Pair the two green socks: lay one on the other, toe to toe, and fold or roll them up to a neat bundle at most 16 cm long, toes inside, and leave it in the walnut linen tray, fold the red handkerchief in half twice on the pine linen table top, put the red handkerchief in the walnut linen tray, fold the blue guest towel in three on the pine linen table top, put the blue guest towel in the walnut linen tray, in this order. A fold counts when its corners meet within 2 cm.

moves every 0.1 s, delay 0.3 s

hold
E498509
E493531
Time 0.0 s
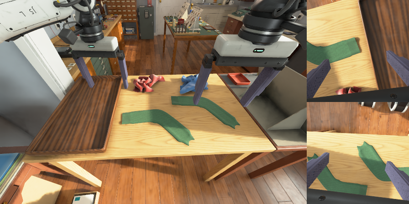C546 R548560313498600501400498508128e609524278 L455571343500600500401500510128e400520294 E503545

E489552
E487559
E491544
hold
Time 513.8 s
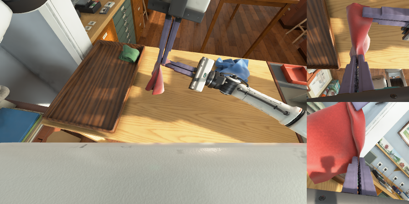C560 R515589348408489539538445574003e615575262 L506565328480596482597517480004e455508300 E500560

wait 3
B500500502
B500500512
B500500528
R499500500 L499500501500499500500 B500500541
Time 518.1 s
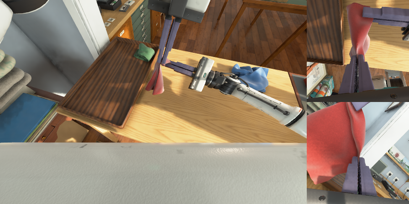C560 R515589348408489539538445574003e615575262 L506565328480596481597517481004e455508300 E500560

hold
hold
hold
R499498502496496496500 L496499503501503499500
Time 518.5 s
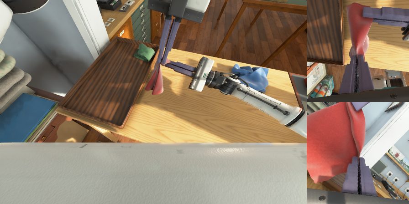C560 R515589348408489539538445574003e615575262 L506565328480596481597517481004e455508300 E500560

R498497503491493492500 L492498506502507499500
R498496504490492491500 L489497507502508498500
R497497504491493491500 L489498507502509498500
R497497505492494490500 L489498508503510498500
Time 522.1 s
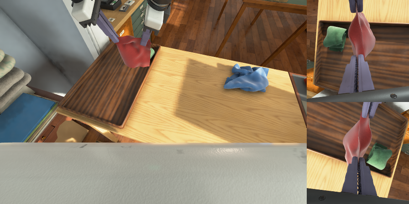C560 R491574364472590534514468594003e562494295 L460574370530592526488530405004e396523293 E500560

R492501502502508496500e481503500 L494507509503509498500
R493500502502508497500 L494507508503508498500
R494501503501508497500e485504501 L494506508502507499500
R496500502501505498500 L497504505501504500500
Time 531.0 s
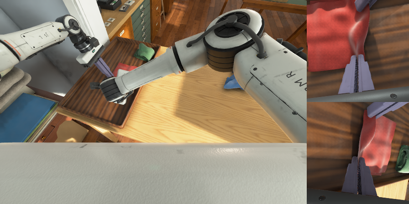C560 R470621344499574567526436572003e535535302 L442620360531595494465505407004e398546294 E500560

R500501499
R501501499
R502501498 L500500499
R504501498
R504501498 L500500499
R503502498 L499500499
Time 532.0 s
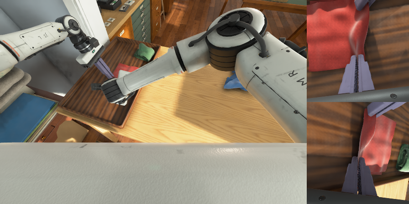C560 R471621343498574567526436572003e536535302 L442620359531595493465505407004e397546294 E500560

hold
hold
hold
R501497502 L499497503502499501500
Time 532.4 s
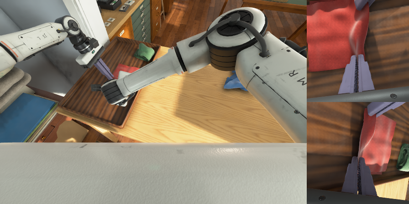C560 R472621342498574567526436572003e536535302 L442620358531595493465505407004e397545293 E500560

R502491504498500500500 L500493505503499500500e497493499
R502486507e508494503 L500489506504500499500
R503484509 L500487507504500499500
R503483510499500500500 L500486508503500499500
R503481511 L501484509503500499500
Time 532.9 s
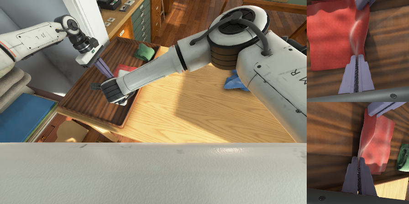C560 R472619342498575566526437573003e537534302 L443619359531595495465507406004e396545293 E500560

R503481512499501501500 L502485509504500500500
R502481512499501501500 L502484509504500500500
R502480513498500501500 L502483510504500499500
R503479514498500501500 L503483512505500498500
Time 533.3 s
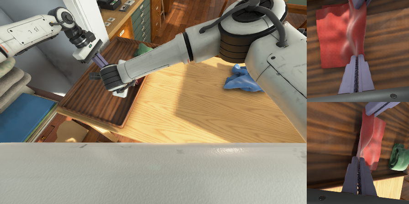C560 R473612346498576565526438574003e540530303 L443613362533594500465512407004e394542292 E500560

R504480514497500501500 L503483513505500498500
R504480515 L503482514505500499500
R505479516498500501500 L504480515505500499500
R506479516497500501500 L505481515505500499500
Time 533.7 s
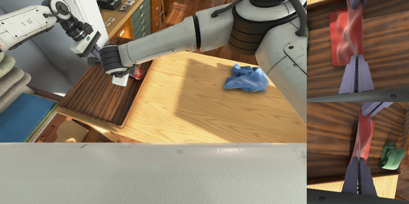C560 R474603352497578563527440575003e543526304 L444606366535594506465519408004e394540292 E500560

R506481516497500501500 L505482515505500498500
R505482516498500501500 L504483515505500498500
R505483516498500501500 L503485515505500499500
R505483515498500501500 L503486515504499500500
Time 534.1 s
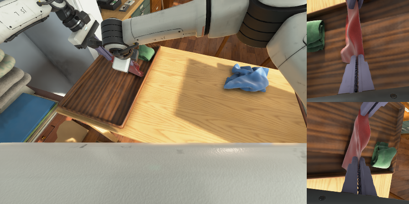C560 R476594359496580559528444578003e547522304 L446597372537592512466526410004e395537294 E500560

R506485515498500500500 L504487515504499499500
R506486516498500500500 L504488514504500499500
R505487515498500501500 L503489514504500500500
R504488514498500501500 L503490513503500500500
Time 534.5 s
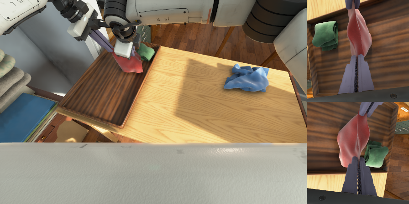C560 R478587365495582556528447580003e548520304 L448590378539590518467532411004e398535295 E500560

R504490511498501501500 L503491511503500499500
R503493508 L502493509504500499500
R501496504499500500500 L501496506
hold
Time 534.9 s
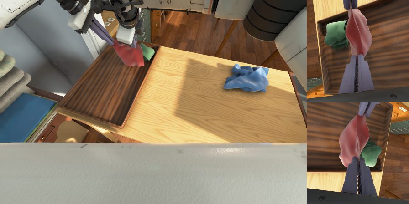C560 R480581372494584553529450582003e548520304 L450585384540589523467537413004e402533298 E500560

hold
L499501500
hold
R501500500
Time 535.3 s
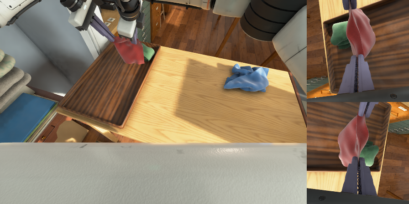C560 R481579374494585552529452583003e547519303 L450583386541587525467540414004e403533298 E500560

hold
hold
hold
hold
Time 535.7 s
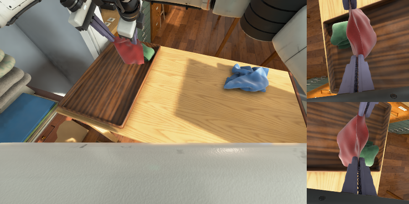C560 R481579374494585552529452583003e547520303 L450583386541587525467540414004e403533298 E500560

hold
hold
hold
hold
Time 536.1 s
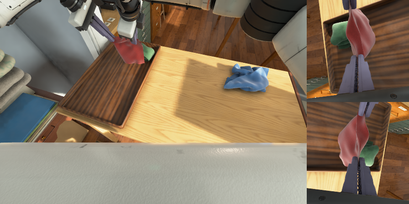C560 R481580374494585552529452583003e547520303 L450583386541587525467540414004e403533298 E500560

hold
hold
hold
hold
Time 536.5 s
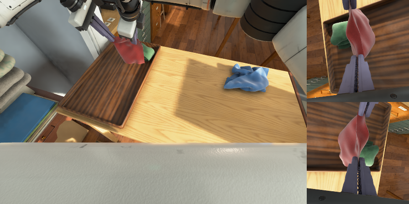C560 R481580374494585552529452583003e547520303 L450583386541587525467540414004e403533298 E500560

hold
R500501505501500500500 L499501505501499500500
R500502510 L499501511503499500500
R500504514502500499500 L500502515503500500500
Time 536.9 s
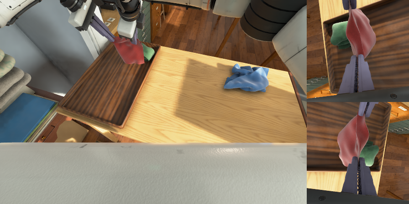C560 R481580374494585552529452583003e547520303 L450583386541587525467540414004e403533298 E500560

R501504516 L500502516503500500500
R501505516502501500500 L500502517503500499500
R500505515502500500500 L499502517503500499500
R499505513502500499500 L499503514503500500500
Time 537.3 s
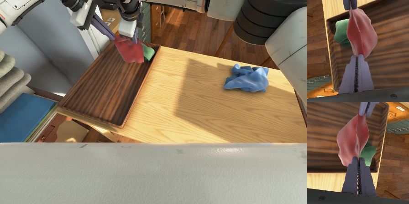C560 R481581379494584553528450582003e545521303 L450584391542586528468543416004e406533299 E500560

R500505510502500499500 L499504511504499500500
R500506506 L499505508
R499507503502500500500 L499506505
R499509502 L500507503501500500500
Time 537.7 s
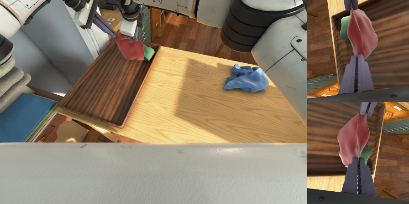C560 R481583385495583555528448581003e540524303 L450585397543585531468547417004e413534302 E500560

R500511502502500499500 L499509502
R500511502 L499509502501500500500
R500511501501500500500 L500509501
R500509499502501500500 L500509498
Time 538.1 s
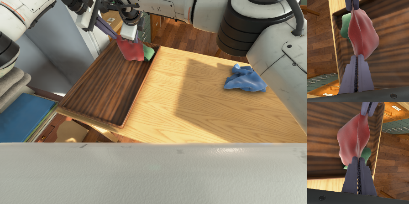C560 R480587386495582557528446579003e539526303 L450588399543584533469549418004e415535303 E500560

R499508497 L498509496499500500500
R498508493501500499500 L498509494498500500500
R499508491501500499500 L499509493498500501500
R498508490502500500500 L498509492498500501500
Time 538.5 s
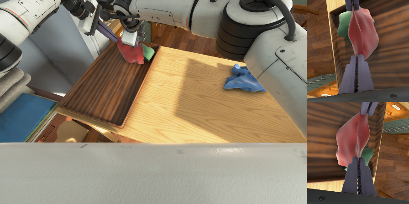C560 R480591386496580560528444578003e539529303 L449592398543584534469549418004e414538302 E500560

R498507490 L497508491498500501500
R498508490501500499500 L497509490497500501500
R499508490 L497509490496500501500
R498509489 L497508490496500501500
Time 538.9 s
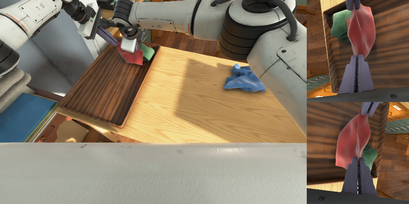C560 R479595383496579561527442576003e541529303 L449596395542585531469546417004e412539302 E500560

R499508489501500500500 L498508489496500501500
R498508487 L498508489496500502500
R497508487501500499500 L497508489496500502500
R497508488501500499500 L497508489497500501500
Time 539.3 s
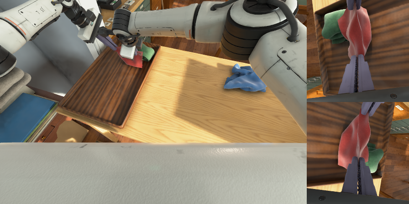C560 R478598378497578562527441576003e542529304 L448599391541587526468541414004e409540300 E500560

R497509488 L497509489497500501500
R498509488501500500500 L498509490496500501500
R498509488 L498508489496500501500
R498509487501501499500 L498508489496500502500e497498499
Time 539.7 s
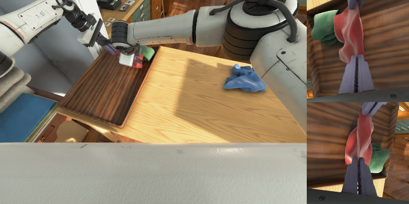C560 R477602373498577564526439575003e542530304 L447603386539589522467536412004e407541299 E500560

R497509487501500499500e496499499 L497509489496500502500
R497509487501500500500 L498508489496500501500
R497509488501500500500 L498509488496500501500
R497510488 L498508489496500501500
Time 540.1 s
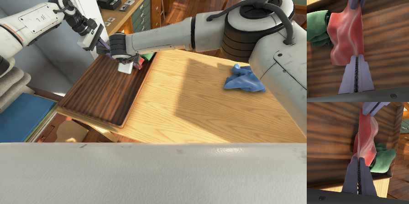C560 R476606367498576565526437573003e542530304 L446607382537591516467529410004e405542299 E500560

R498509488501500499500 L498508489496500501500
R498509488 L498508489496500501500
R498510488501500500500 L498508488496500502500
R497510488501500500500 L498509488496500502500
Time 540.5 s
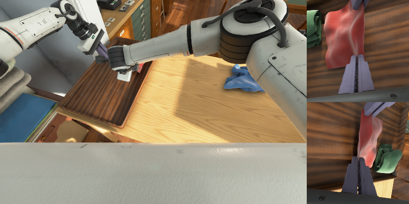C560 R475610362498575566526436573003e541531303 L445611377536593511466523409004e404542298 E500560

R497510487501500500500 L498509488496500501500
R498509488501500499500 L497509488496501501500
R498509489501500499500 L497508490496500501500
R498508491501500500500 L498507492496500501500
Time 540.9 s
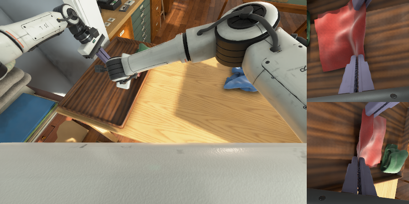C560 R473614357499574567526435572003e539533303 L444614372534594505466517408004e402543297 E500560

R498506492501500500500 L498505493497500501500
L499503496498500501500
hold
hold
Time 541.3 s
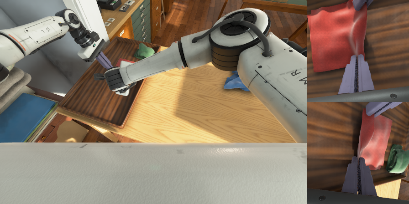C560 R473618352499573569525434570003e538535303 L443618368533595499465511407004e402545297 E500560

hold
hold
hold
hold
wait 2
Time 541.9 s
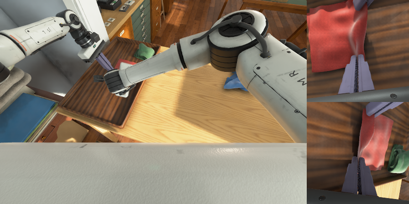C560 R472618352499573569525434570003e537536303 L443618367532595498465510407004e403545297 E500560

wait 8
R500502497501500500500 L500502497499500501500
R500505494 L499504494498500501500
R499506492501500499500 L499504493498500501500
R498505492501500499500 L498504493498500500500
R499503492 L498503493498500500500
R499502493 L499502494
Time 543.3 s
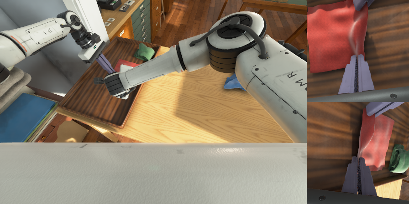C560 R472620350499572570525433570003e537536302 L443619366531595497465508407004e402545297 E500560

R499502494 L499501495499500501500
R499502495 L499502496498500501500
hold
hold
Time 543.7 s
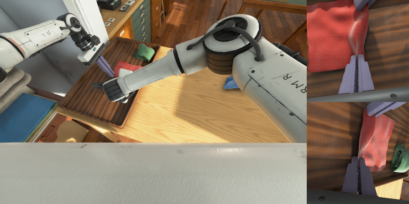C560 R472621347500571570525432569003e536537302 L442620363531595495465506406004e401545296 E500560

hold
R500501500499500500514
R500500501499500500506
hold
R500499501500501500506
